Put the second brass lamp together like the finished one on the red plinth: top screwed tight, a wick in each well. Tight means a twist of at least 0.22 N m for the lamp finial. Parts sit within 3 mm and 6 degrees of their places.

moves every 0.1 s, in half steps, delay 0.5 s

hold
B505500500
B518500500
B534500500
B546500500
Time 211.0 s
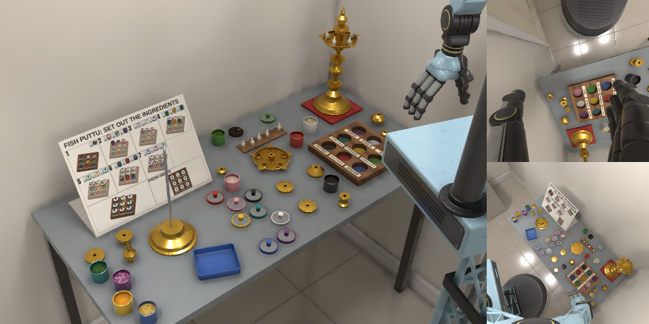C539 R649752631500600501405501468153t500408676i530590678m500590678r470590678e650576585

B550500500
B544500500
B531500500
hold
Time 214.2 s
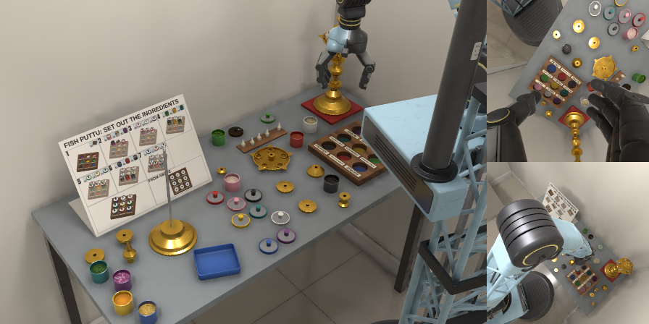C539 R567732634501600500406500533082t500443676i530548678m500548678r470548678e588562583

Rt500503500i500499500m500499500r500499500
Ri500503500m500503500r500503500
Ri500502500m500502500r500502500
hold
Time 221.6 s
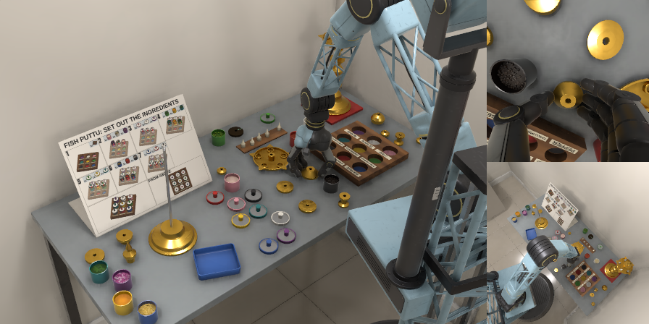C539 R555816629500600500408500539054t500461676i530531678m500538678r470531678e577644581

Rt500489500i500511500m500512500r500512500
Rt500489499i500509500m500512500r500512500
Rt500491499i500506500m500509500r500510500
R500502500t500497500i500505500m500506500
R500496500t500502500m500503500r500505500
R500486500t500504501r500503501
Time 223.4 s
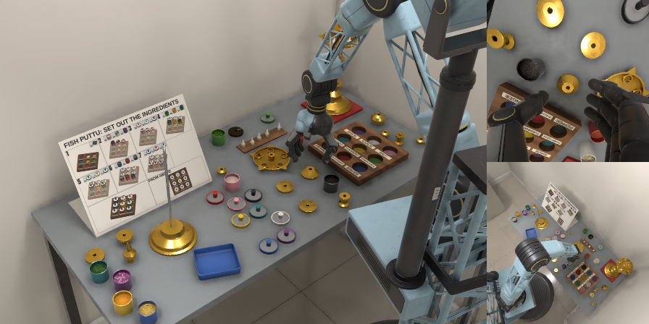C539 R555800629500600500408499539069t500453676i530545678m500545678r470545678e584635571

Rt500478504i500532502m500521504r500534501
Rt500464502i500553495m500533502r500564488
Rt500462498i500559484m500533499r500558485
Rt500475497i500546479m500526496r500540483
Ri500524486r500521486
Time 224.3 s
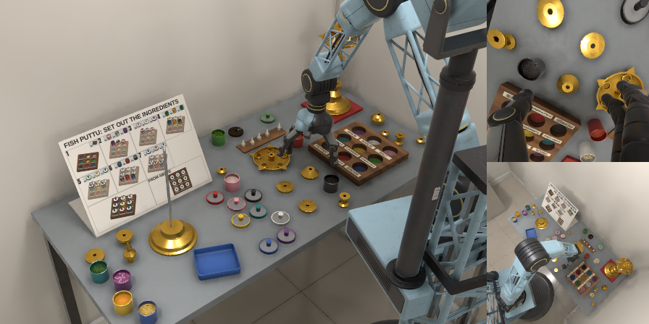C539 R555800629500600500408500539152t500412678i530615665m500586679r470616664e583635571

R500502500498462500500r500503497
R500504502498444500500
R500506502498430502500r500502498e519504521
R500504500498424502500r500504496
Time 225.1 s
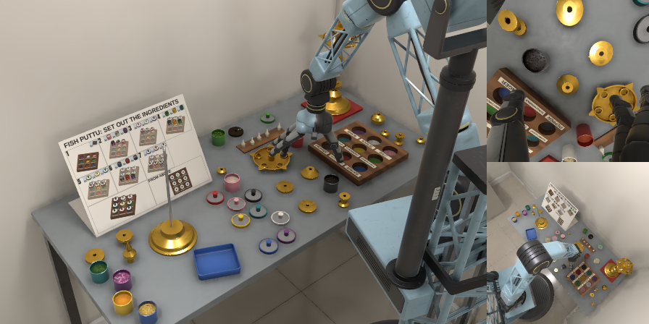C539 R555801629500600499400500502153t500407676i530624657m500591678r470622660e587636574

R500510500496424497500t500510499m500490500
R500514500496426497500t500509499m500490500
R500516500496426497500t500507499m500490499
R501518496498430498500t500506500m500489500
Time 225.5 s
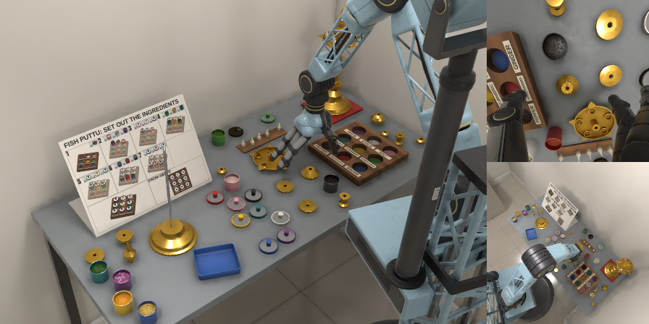C539 R555802629502600497414500449150t500412677i530624657m500585678r470621660e591637580

R503522496500436498500t500506500m500489500
R501522496500452498500t500507500m500489500
R502520500500468498500t500508500m500489500
R500512500500484500500t500508500m500489500e490506503
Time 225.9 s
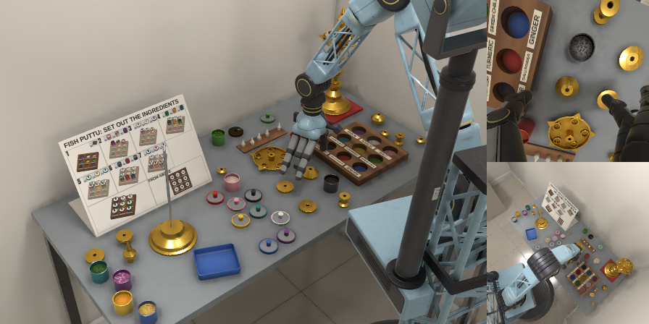C539 R555804629506600496453500412126t500424676i530624657m500572678r470621660e594640585

R500504500500494500500t500509500m500488500e492502499
Rt500509499m500488495
Rt500509500m500488490
Rt500509500m500493493
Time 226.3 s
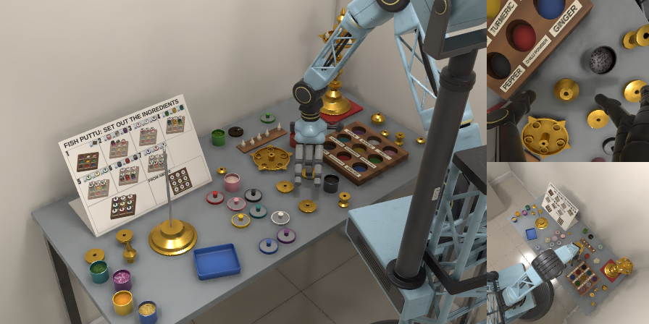C539 R555809629509600499488500401105t500431676i530624657m500559678r470621660e594642588

Rt500509500m500496492
Rt500509499m500498495
Rt500510494
Rt500511489
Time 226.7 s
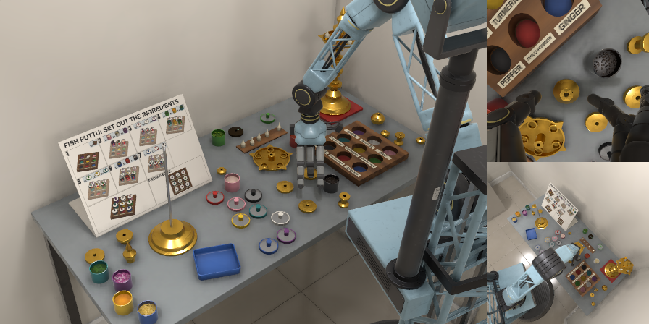C539 R555809629509600499491500400077t500441676i530624657m500541671r470621660e593642588

Rt500507495i500500501m500498499
Rt500502503i500496503m500494499r500501499
Rt500501497i500500501m500500501r500504496
R500502500t500502496m500499500r500504496
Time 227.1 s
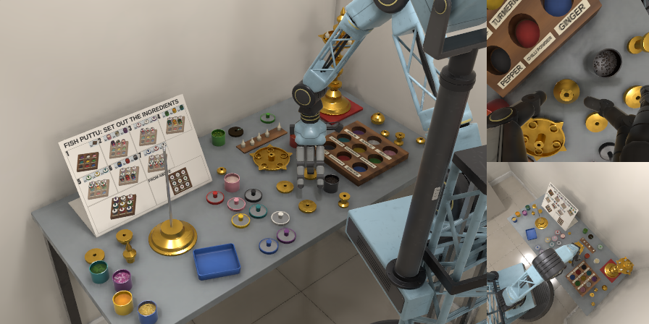C539 R555809629509600499490500400062t500453673i530624657m500538665r470621660e593642588

R500518500t500500496m500503501
R500534500t500501498m500500499
R500540502t500500497m500502500
R500534500
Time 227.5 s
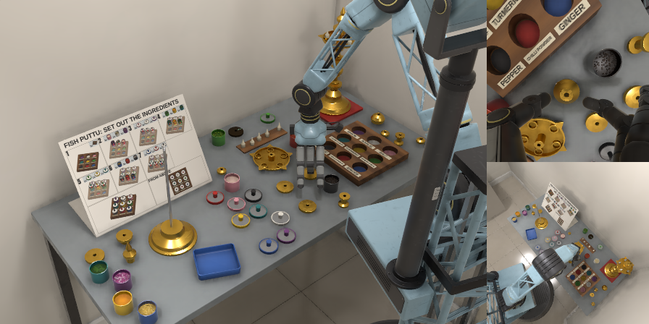C539 R555809629509600499490500400054t500458671i530622659m500535665r470620661e593642588

R500526500
R500520498t500501497m500499497
R500512500t500505494m500495495
Rt500504496
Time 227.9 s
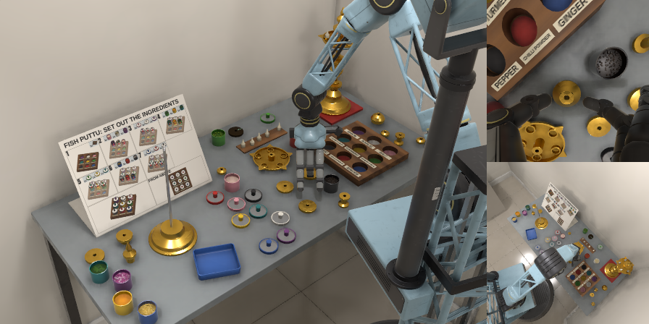C539 R555816629509600499490500400054t500460664i530624657m500537665r470620661e591646591

Rt500499502m500496498
R500498500t500501503i500498502m500496500r500503497
Ri500495504r500502498
Rt500503499i500494505m500496498r500501499
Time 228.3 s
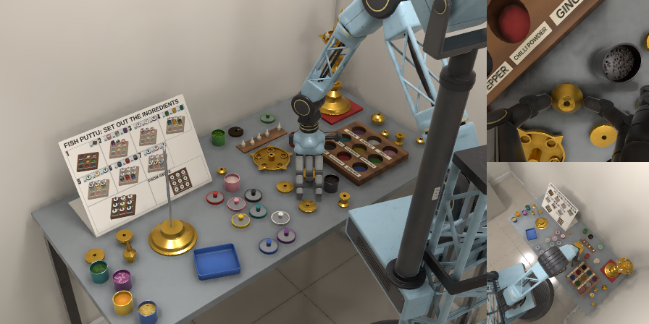C539 R555819629509600499490500400052t500461661i530624657m500535662r470620661e589649594

Rt500504498i500495504m500495497r500501499
Ri500495504r500501499
Ri500495504m500494497r500501499
Rt500504498i500495503m500493496r500501499
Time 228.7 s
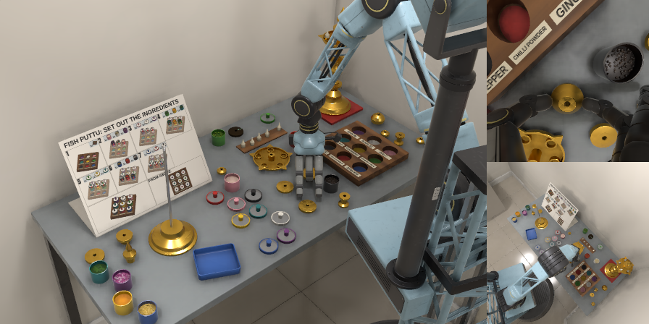C539 R555819629509600499491500400049t500462662i530623659m500534662r470619662e589648593

R500498500t500505498i500496503m500492496
Rt500506498i500496502m500491496r500502499
hold
Rt500507497i500496502m500489496r500501499
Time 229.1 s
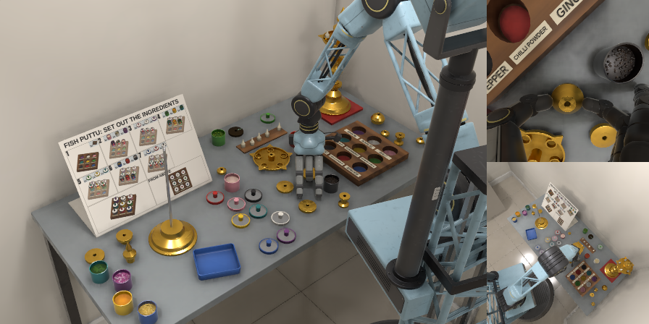C539 R555819629509600499491500400049t500462661i530616664m500534661r470616664e589648593

hold
Rt500508497i500497502m500488495r500497502
Rt500509497i500497503m500487495r500496503
Ri500496503m500486495r500495503
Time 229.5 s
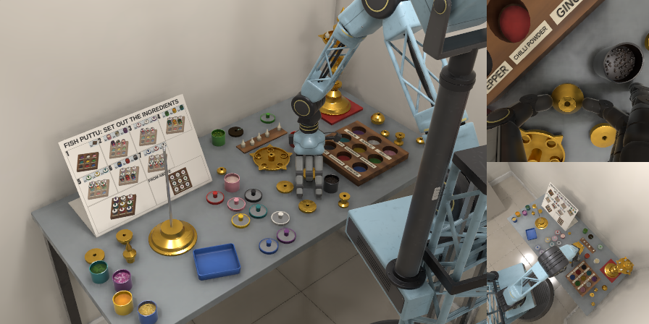C539 R555819629509600499490500400049t500462661i530610667m500534661r470616664e589648593

R500496500t500510496i500496503m500485494r500495503
hold
Rt500511496i500496502m500484494r500493504
Rm500483494r500493504
Rt500512495i500497501m500482493r500492505
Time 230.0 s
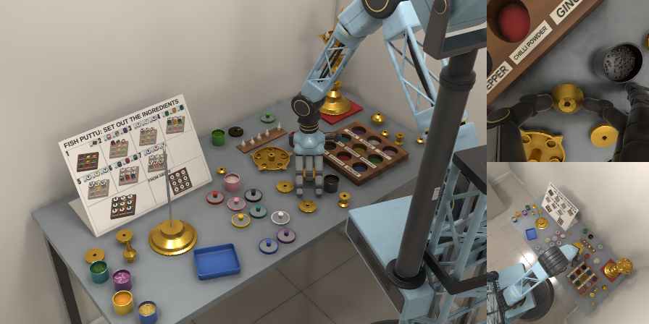C539 R555819629509600499490500400049t500462661i530606671m500534661r470612667e589648593

R502494500t500513495i500497501r500492505
R502484500i500496502m500481492r500492505
R500466500502504500500
R496446497500512500500t500514495i500496502m500480492r500496502
R493436495500522498500
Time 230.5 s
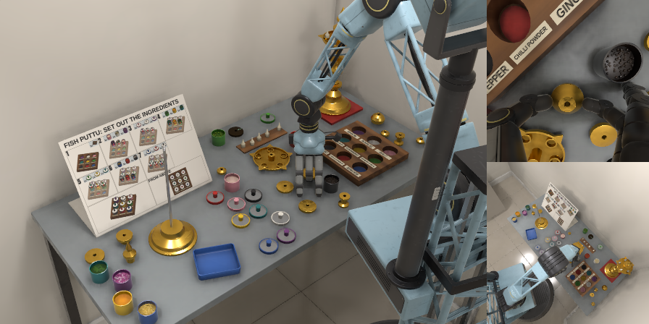C539 R555819629508600499491499400049t500462661i530601673m500534661r470607670e589648594

R489440494500534498500t500514494r500498501
R483448490500538500500r500497501
R479450487500540500500
R476448483500540500500
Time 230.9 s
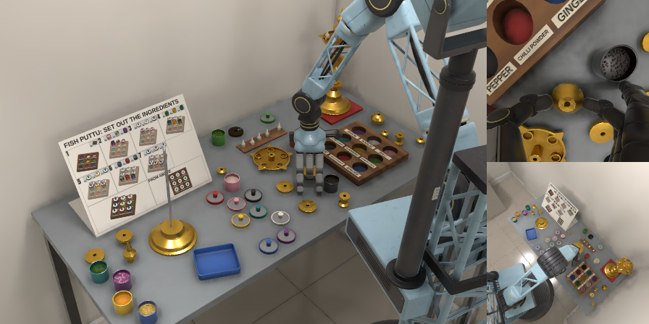C539 R555814629508600499489500401049t500462661i530598675m500534661r470600674e592644590

R471448478498540500500i500499500r500498501
R465448475498540500500
R461446475500540500500
R456446470500540500500
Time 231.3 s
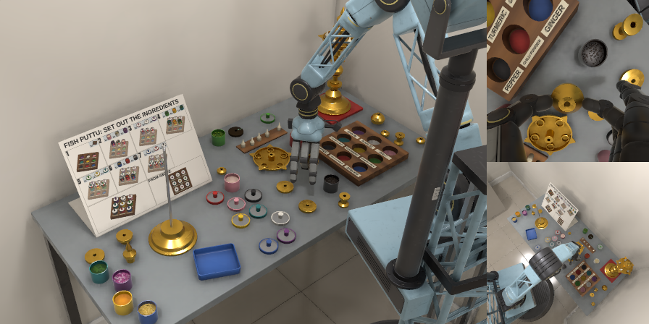C539 R552803628508600497466500406049t500462661i530596676m500534661r470597676e593638583

R452444465498538500500
R448444463498538500500e486482454
R443442460500540498500e486482450
R439440458500540498500e488484454
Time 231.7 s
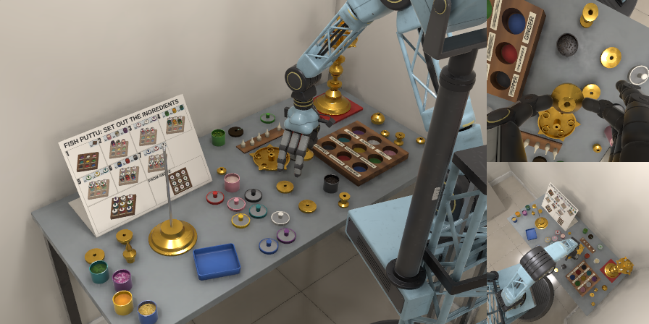C539 R546792623507600495440500420049t500462661i530594676m500534661r470595676e593633574

R437440455498540500500e494486457
R434440451498538500500
R430440448500538500500
R426440448500540500500
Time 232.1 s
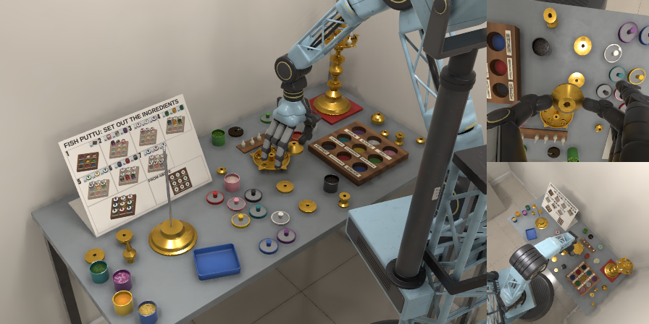C539 R536781616505600493420500440049t500462661i530594676m500534661r470594677e591629565

R428440448500540500500
R426442448498538500500
R426444446498538500500
R426446448500540500500
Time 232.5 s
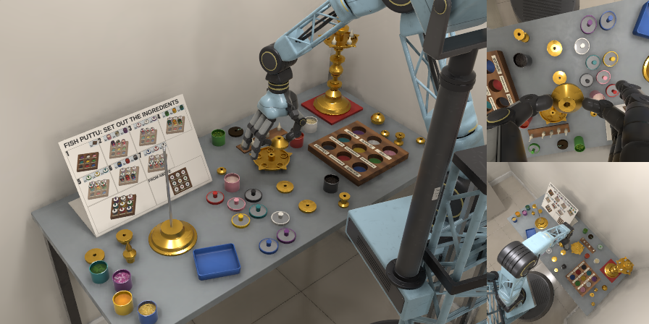C539 R520768605503600492405500468049t500462661i530594676m500534661r470594677e589626555

R428448448500540500500
R428450448500540502500
R428452448498540502500
R426452448498538500500
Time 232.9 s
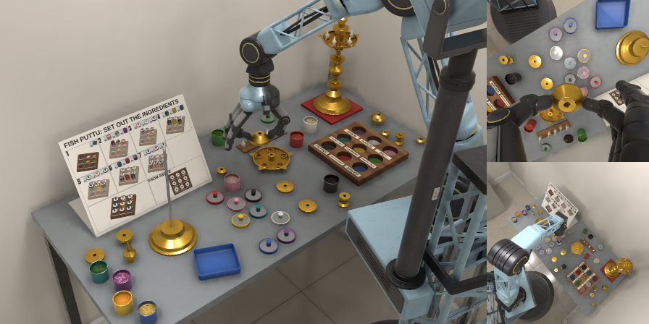C539 R507757596501600491400500493049t500462661i530594676m500534661r470594677e587625549

R426454448500538500500
R426456448500540500500
R428456448500540500500
R426456450500538500500
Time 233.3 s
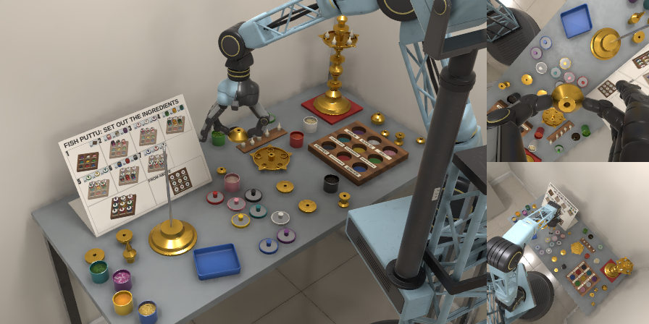C539 R490746584498600492403500526049t500462661i530594676m500534661r470594677e583625543

R426460450500538500500
R430462450500538500500t500515492m500480493
R435464455500536502500
R446472463500530502500e469512476
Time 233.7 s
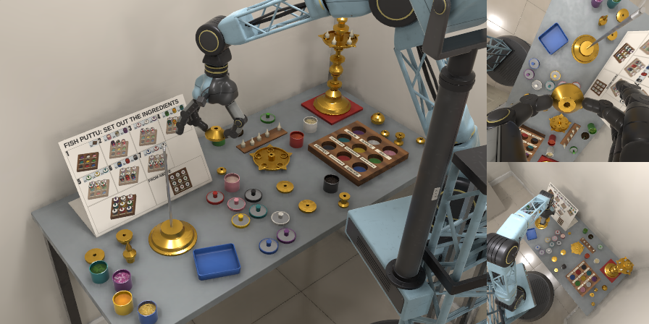C539 R475737573496600493414500552049t500462661i530594676m500534661r470594677e578626539

R461480473500522502500
R476486481500512500500t500513493m500478490
hold
hold
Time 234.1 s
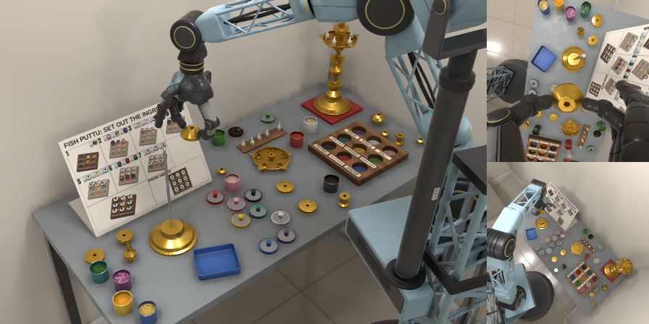C539 R460729563494600494431500573048t500463660i530594676m500535662r470594677e570629535

hold
R500496500500500502500
hold
hold
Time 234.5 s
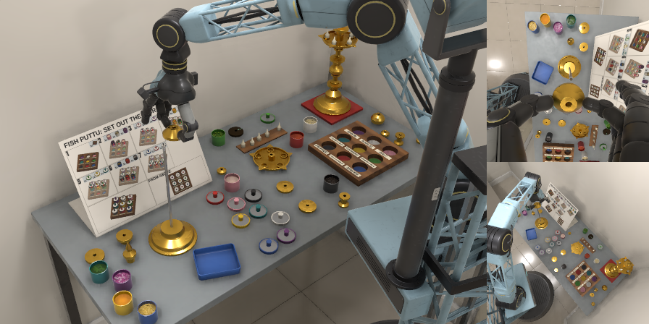C539 R454726560494600495440500580048t500464659i530594676m500535662r470594677e566631532

R485506490504500499500
R470516480509500495500
R467522477511500495500
R476522485508500497500
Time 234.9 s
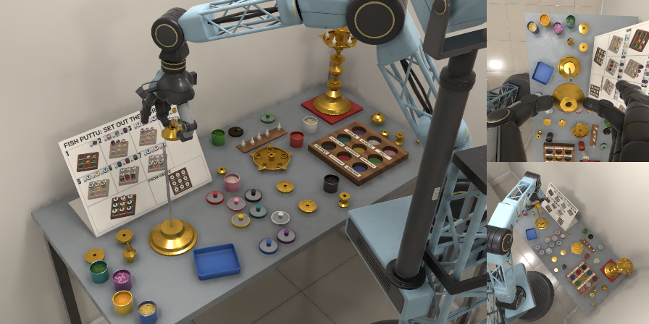C539 R454726560493600495440500580049t500464659i530594676m500535662r470594677e567631532

R489514494
R496516497
R500518500
R502518500
